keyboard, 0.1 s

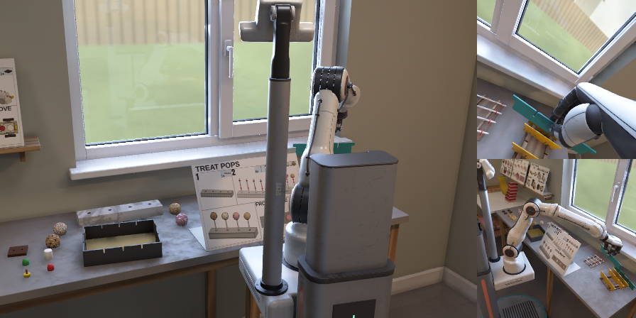R 362 581 2039, -2 99 13, -13 -13 98, 0, tips 21 59 175, 32 74 177, 7 74 177, -14 61 80, -31 60 72. Base. Camera 832, 0 30 95, 100 -2 0

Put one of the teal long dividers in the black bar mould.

> a15 r14 s10 q1
